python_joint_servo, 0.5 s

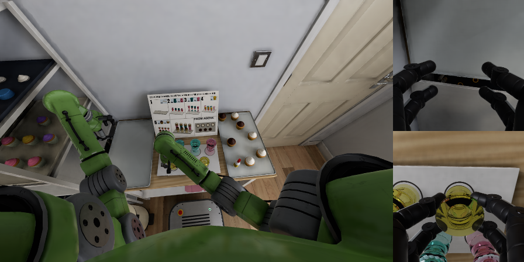R joints -46 -14 59 59 47 -129 2, 366 103 66, 1 2 -100, 0 100 2, 28, tips 18 -22 146, 18 22 146, -18 22 146, -18 -20 145. L joints 29 -7 78 50 63 -143 30, 510 407 229, 21 0 -98, -98 0 -21, 57, tips 18 36 147, 18 -36 147, -18 -36 147, -18 36 147. Torso joints 732. Base. Camera 103 -5 786, 54 -5 -84, -9 -100 0
right.servo_j([-0.807, -0.246, 1.025, 1.032, 0.814, -2.243, 0.043])
right.gripper.move(0.028)
right.move_thumb(0.018, -0.022, 0.146)
right.move_index(0.018, 0.022, 0.146)
right.move_middle(-0.018, 0.022, 0.146)
right.move_ring(-0.018, -0.020, 0.145)
left.servo_j([0.508, -0.125, 1.359, 0.878, 1.092, -2.496, 0.517])
left.gripper.move(0.057)
left.move_thumb(0.018, 0.036, 0.147)
left.move_index(0.018, -0.036, 0.147)
left.move_middle(-0.018, -0.036, 0.147)
left.move_ring(-0.018, 0.036, 0.147)
torso.move(0.732)
base.move(0.000, 0.000, 0.000)

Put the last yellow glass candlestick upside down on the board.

right.servo_j([-0.807, -0.244, 1.012, 1.032, 0.803, -2.227, 0.033])
right.gripper.move(0.013)
right.move_thumb(0.018, -0.015, 0.144)
right.move_index(0.019, 0.010, 0.143)
right.move_middle(-0.017, 0.012, 0.144)
right.move_ring(-0.017, -0.007, 0.141)
left.servo_j([0.508, -0.124, 1.358, 0.877, 1.091, -2.496, 0.517])
left.move_index(0.018, -0.037, 0.146)
left.move_ring(-0.018, 0.037, 0.147)
